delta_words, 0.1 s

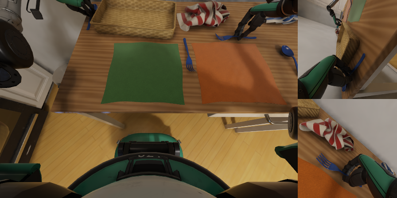R 400 301 424, 0 100 0, -2 0 100, 5, tips 15 35 125, 25 54 126, 6 56 126, -10 40 67, -21 39 60. L -288 297 569, 18 82 54, -98 15 9, 3, tips 15 -37 125, 24 -55 127, 6 -54 126, -10 -40 66, -22 -40 59. Base. Head 0 52. Camera 1136, 0 93 37, 100 0 0

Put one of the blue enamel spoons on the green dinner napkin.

R left 1 up 1 tipaway 0 close 5t501509497i498496498m500498498r500500498l500501498 L left 1 down 1 tipaway 0 close 3t501490496i499505497m500503497r500500497l501500498 B500500500 E500500
